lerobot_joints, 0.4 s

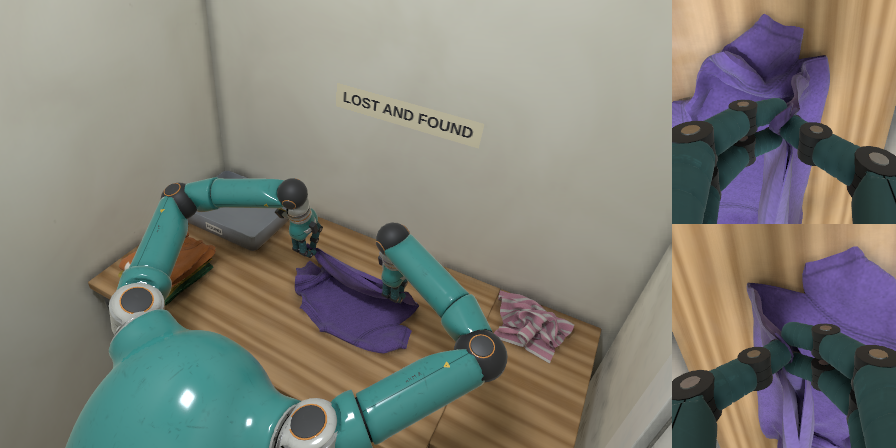R joints 127 66 -72 105 89 -90 -112, 571 -140 948, 33 0 -94, -94 0 -33, 0, tips 0 -3 141, 12 7 144, -12 7 145. L joints 120 63 -63 104 -95 96 68, 570 134 945, 33 0 -94, 94 -1 33, 0, tips 0 5 142, 12 -6 144, -12 -8 146. Torso joints 335. Base. Camera -280 -504 1885, 65 43 -63, 58 -82 4
{"right_j1.pos": 126.6, "right_j2.pos": 65.9, "right_j3.pos": -72.2, "right_j4.pos": 104.6, "right_j5.pos": 88.6, "right_j6.pos": -90.0, "right_j7.pos": -112.2, "right_grip.pos": 0, "right_thumb_x.pos": 0.0, "right_thumb_y.pos": -3.3, "right_thumb_z.pos": 140.6, "right_index_x.pos": 11.5, "right_index_y.pos": 6.7, "right_index_z.pos": 144.4, "right_middle_x.pos": -11.5, "right_middle_y.pos": 6.9, "right_middle_z.pos": 144.6, "left_j1.pos": 119.7, "left_j2.pos": 62.9, "left_j3.pos": -62.5, "left_j4.pos": 104.2, "left_j5.pos": -95.2, "left_j6.pos": 95.8, "left_j7.pos": 67.6, "left_grip.pos": 0, "left_thumb_x.pos": 0.0, "left_thumb_y.pos": 5.1, "left_thumb_z.pos": 141.8, "left_index_x.pos": 11.5, "left_index_y.pos": -6.1, "left_index_z.pos": 144.3, "left_middle_x.pos": -11.5, "left_middle_y.pos": -8.2, "left_middle_z.pos": 145.7, "t1.pos": 335.4, "forward.pos": 0.0, "left.pos": 0.0, "turn_left.pos": 0.0}

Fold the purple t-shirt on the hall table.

{"right_j1.pos": 132.0, "right_j2.pos": 65.4, "right_j3.pos": -70.4, "right_j4.pos": 100.2, "right_j5.pos": 88.6, "right_j6.pos": -93.1, "right_j7.pos": -115.2, "right_grip.pos": 0, "right_thumb_x.pos": 0.0, "right_thumb_y.pos": 15.7, "right_thumb_z.pos": 128.6, "right_index_x.pos": 11.5, "right_index_y.pos": -11.6, "right_index_z.pos": 135.1, "right_middle_x.pos": -11.5, "right_middle_y.pos": -11.8, "right_middle_z.pos": 134.6, "left_j1.pos": 125.2, "left_j2.pos": 62.3, "left_j3.pos": -60.5, "left_j4.pos": 99.9, "left_j5.pos": -95.8, "left_j6.pos": 98.8, "left_j7.pos": 64.7, "left_grip.pos": 0, "left_thumb_x.pos": 0.0, "left_thumb_y.pos": -9.1, "left_thumb_z.pos": 133.7, "left_index_x.pos": 11.5, "left_index_y.pos": 6.5, "left_index_z.pos": 138.3, "left_middle_x.pos": -11.5, "left_middle_y.pos": 7.4, "left_middle_z.pos": 138.5, "t1.pos": 334.6, "forward.pos": 0.0, "left.pos": 0.0, "turn_left.pos": 0.0}
